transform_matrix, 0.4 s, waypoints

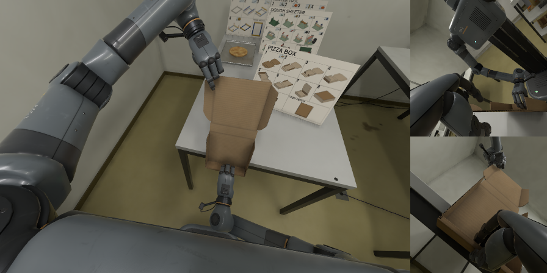R 432 -37 680, 87 -9 -49, 49 1 87, 5, tips 17 33 123, 24 54 124, 6 55 125, -13 53 120. L 568 58 1050, 0 -34 -94, 86 48 -17, 25, tips 17 -18 124, 26 -75 125, 6 -44 75, -13 -40 67. Base. Camera 121 11 1366, 57 9 -82, 15 -99 0
right matrix: 0.075 0.495 0.866 0.432 0.996 0.009 -0.092 -0.037 -0.053 0.869 -0.492 0.680; gripper: 0.005; thumb: 0.017 0.033 0.123; index: 0.024 0.054 0.124; middle: 0.006 0.055 0.125; ring: -0.013 0.053 0.120
left matrix: -0.514 0.858 0.001 0.568 0.806 0.483 -0.341 0.058 -0.293 -0.175 -0.940 1.050; gripper: 0.025; thumb: 0.017 -0.018 0.124; index: 0.026 -0.075 0.125; middle: 0.006 -0.044 0.075; ring: -0.013 -0.040 0.067
base: 0.000 0.000 0.000

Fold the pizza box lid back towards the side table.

right matrix: 0.076 0.499 0.863 0.436 0.996 0.007 -0.092 -0.037 -0.052 0.866 -0.496 0.680; gripper: 0.000; thumb: 0.022 0.063 0.110; index: 0.023 0.039 0.118; middle: 0.006 0.052 0.124; ring: -0.013 0.051 0.120
left matrix: -0.514 0.858 0.000 0.569 0.806 0.483 -0.341 0.058 -0.293 -0.175 -0.940 1.050; gripper: 0.015; thumb: 0.017 -0.024 0.124; index: 0.026 -0.068 0.125
